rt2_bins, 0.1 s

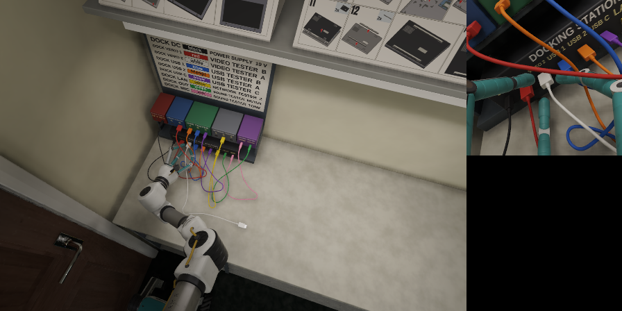R 773 77 57, 94 1 -33, -30 -43 -85, 31, tips 0 -20 200, 20 11 199, -19 11 200. Base. Camera 299 -313 1097, 44 15 -88, 34 -94 1

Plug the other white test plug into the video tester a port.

0 127 128 129 128 128 128 208 128 128 128 128 128 128 128 128 128 128 128 128
